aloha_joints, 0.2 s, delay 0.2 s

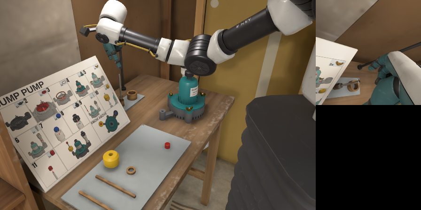R joints 33 37 70 -4 -88 45, 474 -613 1045, -16 -8 -98, 42 -91 1, 61, tips 15 -7 124, 15 94 126, 6 44 74, -10 40 66, -22 39 59. Torso joints 462. Base. Camera 353 322 1410, -5 -85 -52, -100 5 0
[0.574, 0.637, 1.221, -0.067, -1.544, 0.781, 0.63, 0.015, -0.007, 0.124, 0.015, 0.094, 0.126, 0.006, 0.044, 0.074, -0.010, 0.040, 0.066, -0.022, 0.039, 0.059, 0.462, 0.000, 0.000, 0.000]

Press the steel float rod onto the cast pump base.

[0.500, 0.668, 1.208, -0.006, -1.362, 0.541, 0.39, 0.015, 0.011, 0.114, 0.016, 0.079, 0.109, 0.006, 0.044, 0.075, -0.010, 0.041, 0.066, -0.021, 0.039, 0.059, 0.462, 0.000, 0.000, 0.000]
